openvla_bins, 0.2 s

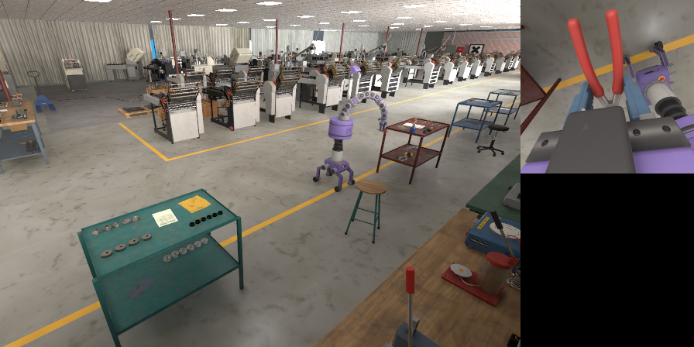R 1699 -606 3809, 0 91 42, -88 20 -44, 49. Base. Camera 1256, 0 -90 -43

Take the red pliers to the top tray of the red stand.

128 128 128 128 128 128 106 120 155 134
